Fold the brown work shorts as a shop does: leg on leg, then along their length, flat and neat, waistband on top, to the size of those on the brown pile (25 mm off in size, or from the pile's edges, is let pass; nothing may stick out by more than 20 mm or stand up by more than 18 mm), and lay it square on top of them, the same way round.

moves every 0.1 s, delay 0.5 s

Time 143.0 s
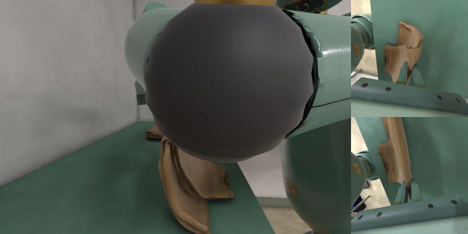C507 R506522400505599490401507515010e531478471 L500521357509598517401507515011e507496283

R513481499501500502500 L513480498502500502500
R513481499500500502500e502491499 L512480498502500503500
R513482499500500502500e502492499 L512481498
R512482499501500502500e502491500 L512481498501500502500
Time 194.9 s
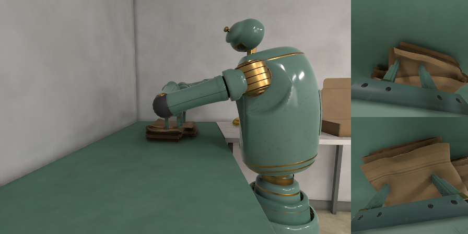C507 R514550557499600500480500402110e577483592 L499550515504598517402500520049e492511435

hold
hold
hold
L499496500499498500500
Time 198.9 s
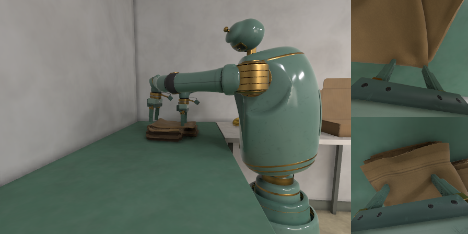C507 R516550556499600500480500402110e578483593 L471540534488599503472500404069e503489464

L496516501
L497509501
hold
L499502500500499500500
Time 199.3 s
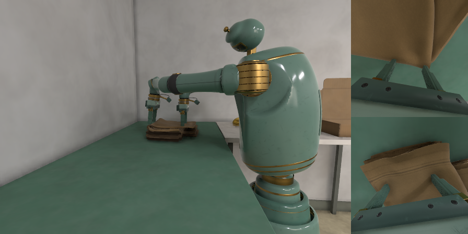C507 R516550556499600500480500402110e578483593 L468545534487599503479500402069e505490467

hold
L500501500
hold
L500503500
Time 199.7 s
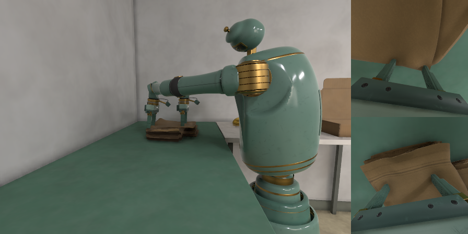C507 R516550556499600500480500402110e578483593 L467549535487599503479500402069e507492469

L500505500
hold
L500505500
hold
L499505499
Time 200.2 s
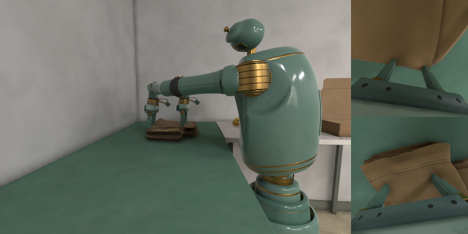C507 R516550556499600500480500402110e578483593 L467549535487599503480500402069e507492469

L499506499
L500506499
hold
L500507499
hold
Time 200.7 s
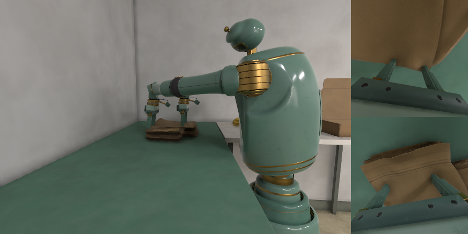C507 R516550556499600500480500402110e578483593 L467550535487599504480501402069e507493469

hold
hold
hold
hold
hold
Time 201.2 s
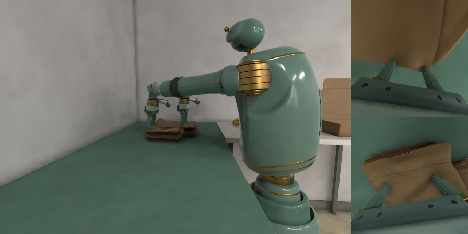C507 R516550556499600500480500402110e578483593 L467550535487599504480501402069e507493468

hold
hold
hold
hold
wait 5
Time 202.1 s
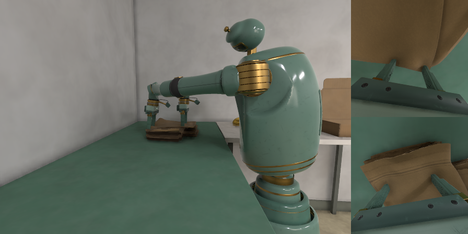C507 R516550556499600500480500402110e578483593 L467550535487599504480501402069e507493468

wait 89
L499501500499500501500
L500496500
L501492501499499502500
L501489502499499502500
L502489505499499504500
L504491508500500505500
L506493512501500506500
L505496514502500507500
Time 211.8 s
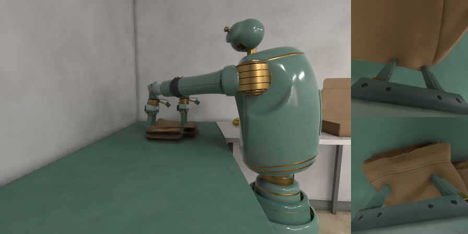C507 R516550556499600500480500402110e578483593 L467549535486599503479500402069e507492468

L504501516501500506500
L502506515
L501509510500500502500
L500511504
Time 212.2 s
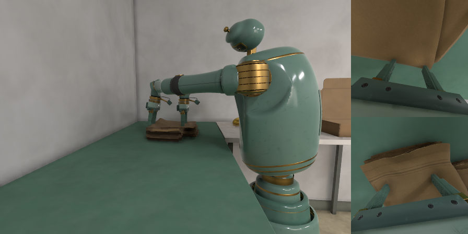C507 R516550556500600500480500402110e578483593 L468544537480598502480498402069e508490470

L498512500501500501500
L498511500
hold
L499505500
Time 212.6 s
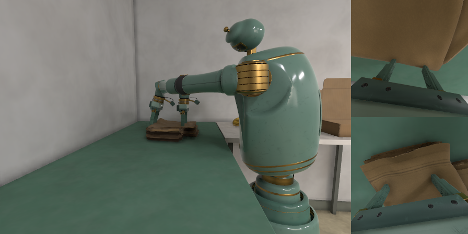C507 R516550556500600500480500402110e578483593 L470546544474596504481498402069e517491477

hold
hold
hold
L499505499
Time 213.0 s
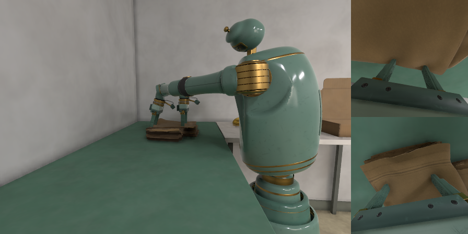C507 R516550556499600500480500402110e578483593 L469549544472596504481499402069e517492477

L500506499
hold
L499506499
L499507499
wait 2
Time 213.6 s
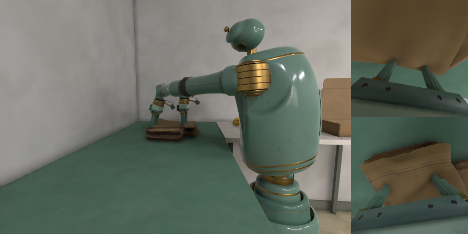C507 R516550556499600500480500402110e578483593 L469549544473596505480499402069e517493477

L500507499
hold
hold
hold
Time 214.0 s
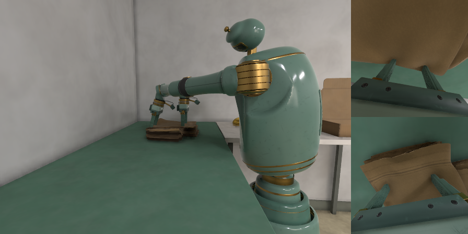C507 R516550556499600500480500402110e578483593 L469550544472596505480500402069e517493477

L499508499
hold
hold
hold
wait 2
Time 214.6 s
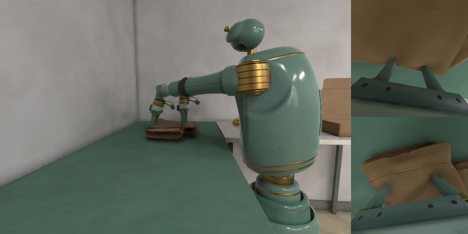C507 R516550556499600500480500402110e578483593 L469550544472596505480500402069e517493477

hold
hold
hold
hold
R501504500500499499500
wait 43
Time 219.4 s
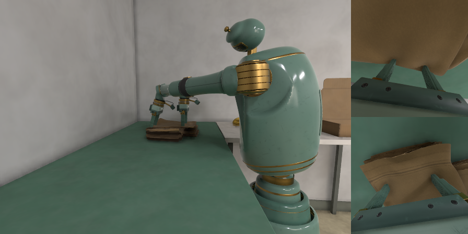C507 R516550556499600500480500402110e578483593 L469550544472596505480500402069e517493477

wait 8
R501497500500500499500 L501500498499500499500
R500490501500501499497 L502493498499500498500
R500487501500502499500 L502487497499500498500
R500485500500503499497 L504483496499501498500
R499488500500506499500 L505484494499502498500
R496492501500508499495 L505488492499504498500e482492484
R494493502500509500500 L505489489499505498500
R492492502500510500494 L507489486499505497500
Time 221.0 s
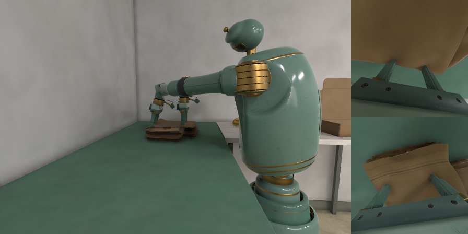C507 R516548557500600500479500402107e578482593 L469548544474596505480499402069e516492476

R490492502500510500500 L508488483499505497500
R488494503500510500493 L508489480499505497500
R487495504500511500500 L508490477499506497500
R486496504500512500493 L508491476499506497500
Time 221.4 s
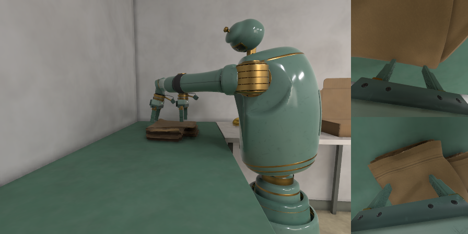C507 R515543557501600499468500405099e577480592 L472541541477597505475499403069e508488470

R486496504501512500500 L509490476499506497500
R487497503501512500493 L509490477499507497500
R487498503500513501500 L508490477499507497500
R487499502500513501493 L508490477498508497500
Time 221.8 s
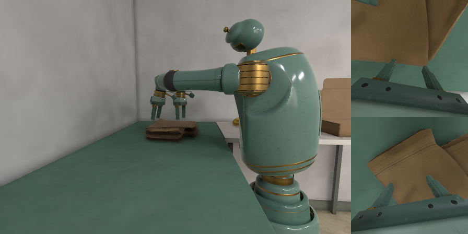C507 R510540559501600499453500412086e574479590 L475536533480598505467499406069e499486459

R487498502500514501500 L508490477498508498500
R487498501500514501492 L507490477499508498500
R486498501500513501500 L507490477499508498500
R486498501500513500493 L507491477498508498500
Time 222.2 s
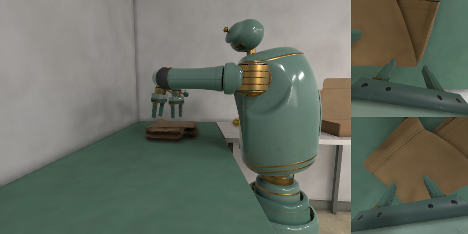C507 R505538560501600500440500420072e571478588 L477532524484598506459499409069e494485450

R486499501500514500500 L507491477498508498500
R486499501500514501492 L507491476499508498500
R487499501500513501500 L507491477499508498500
R487499501500513501493 L507492478498508498500
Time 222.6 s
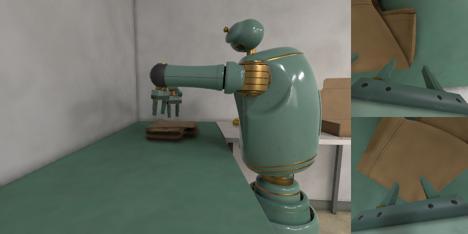C507 R498538561500600499423500436057e566479585 L480528513487599507447499415069e489482437

R487499502500514501500 L506492479498508498500
R488499501500513501493 L506493479499507498500
R488499501500513501500 L506493480499507498500
R488499500500513501494 L506493481499507499500
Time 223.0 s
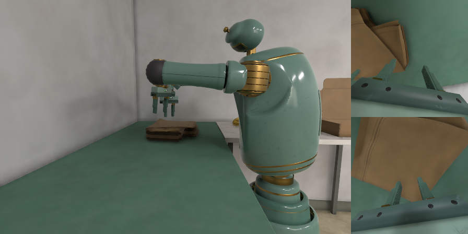C507 R492537562500600499412499453042e562480581 L483524503490599506438499422069e487480428

R489500501500512501500 L506493482499508499500
R490501501500511501495 L505494483499507499500
R490502500500511501500 L505495485500507500500
R491503500500511500495 L505495486500507500500
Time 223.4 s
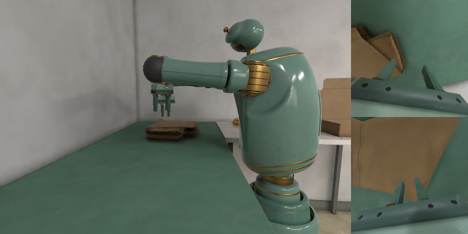C507 R486537563499600499404499472028e558480577 L485521494493600506429499429069e486479420

R492504500500511500500 L505496486499506499500
R492504501500510501497 L504496487499506500500
R492503500500509501500 L504496488500505500500
R493503500500509501500 L504496489500505500500
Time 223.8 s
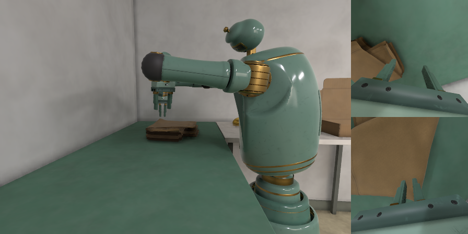C507 R481538563498600499401498489017e554481573 L487518487494600506422499438069e486478413

R494503500500508501500 L504496490500505500500
R494503500500507501492 L503497491500505500500e501503492
R494503500500507500500 L503498492500504500500e500505493
R495503500500506500500 L503498492500503500500
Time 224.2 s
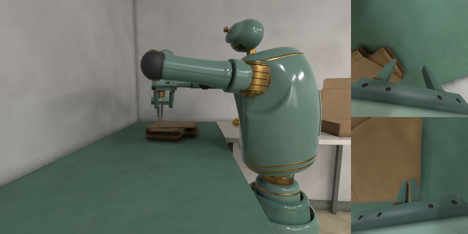C507 R478540564498600499400498503008e552483571 L489517482494600506417499444069e486477409

hold
R500499500500501501500
hold
hold
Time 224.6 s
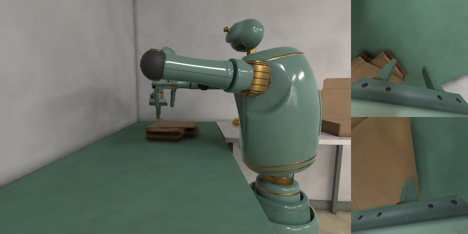C507 R475541564497600499401497516000e549484567 L490516477495600507413499451069e486478404

L500500499
hold
hold
R501498500
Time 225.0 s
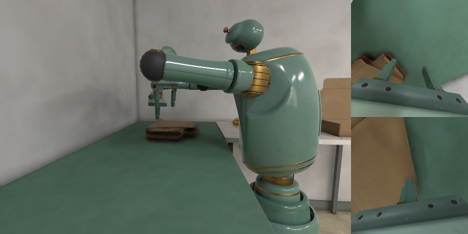C507 R474542564496600499402497519000e549485566 L490515476495600507412499452069e486478403

hold
hold
hold
R500502500501500500500
R499505500
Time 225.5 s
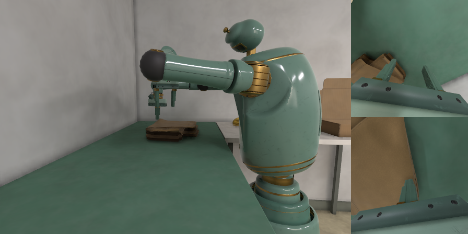C507 R474542564496600499402497519000e549485566 L490515476495600507412499452069e486478402

R499508500501501500500
R499508500
R499509500
R498509500
R498507500
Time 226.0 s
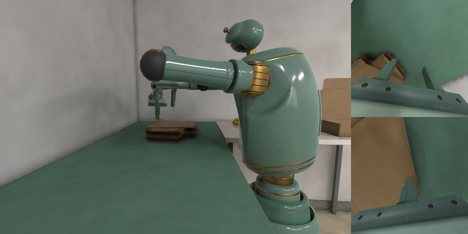C507 R474543564496600500402497519000e548485566 L490515476495600507412499452069e486478402

R499505500
R500503500
hold
hold
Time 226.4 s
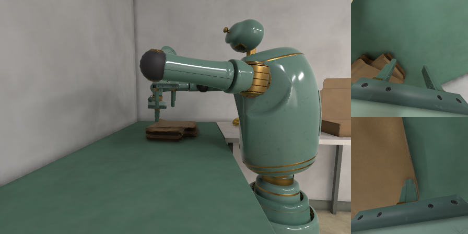C507 R474547564497600501402497520000e548488565 L490515476495600507412499452069e486478402

hold
R500501500
R500503500
R501503499
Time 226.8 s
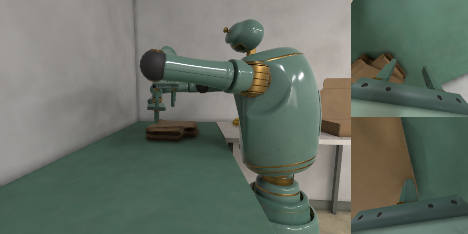C507 R473549564497600501402496520000e547489564 L490515476495600507412499452069e486478402

R501503500
R501504500
hold
R500503500
R500504500
hold
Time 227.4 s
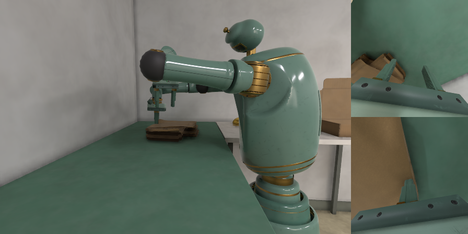C507 R473549564496600501402496520000e547489564 L490515476495600507412499452069e486478402

R501504500
hold
hold
hold
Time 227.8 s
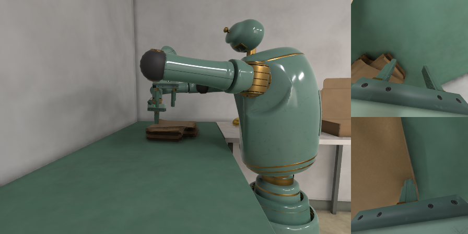C507 R473550564496600501402496520000e547489564 L490515476495600507412499452069e486478402

hold
R501500500
R501495501500500499500
R502491502
R502488503
R504486506
R505487510
R506489514
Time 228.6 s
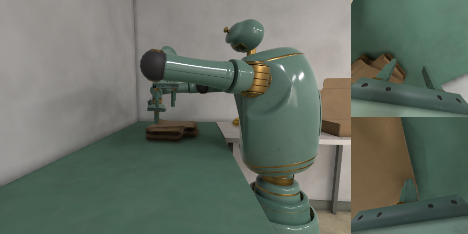C507 R473550564496600501402496520000e547489564 L490515476495600507412499452069e486478402

R505494515
R504501515
R502508513
R500511508
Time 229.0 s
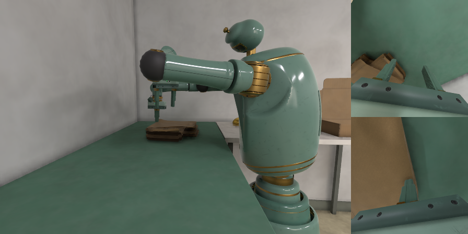C507 R474545566497600501402497520000e548487565 L490515476495600507412499452069e486478402

R499512502
R498511500
R498510500
R499506500
